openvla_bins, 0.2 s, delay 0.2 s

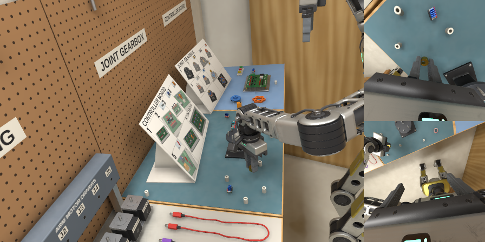R 398 -281 909, 18 85 50, 41 -53 75, 110. L 242 157 993, 17 85 50, -45 -39 80, 19. Base. Camera 728, -18 -85 -50

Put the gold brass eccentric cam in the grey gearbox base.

128 128 128 128 128 128 255 125 111 136 133 151 142 0 128 128 128
